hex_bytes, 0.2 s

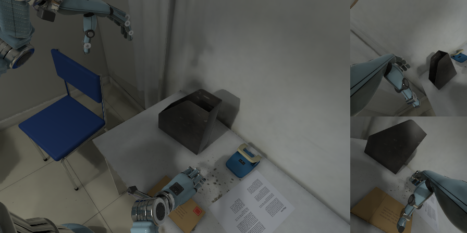R 71 748 286, 0 100 0, 68 0 73, 108, tips 16 9 119, 25 170 118, 7 170 118, -12 171 113, -29 167 91. L -169 329 551, 0 100 0, -74 0 -67, 108, tips 16 -23 126, 25 -155 127, 7 -155 127, -11 -156 122, -28 -156 103. Camera 875, 5 76 65, 100 -7 0

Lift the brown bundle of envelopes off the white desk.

8057F98218008008000007FF8328198027CA82A8017C28317FF7B783480C7C9844800800800800800800000800800800800800800800800800800800800800800800
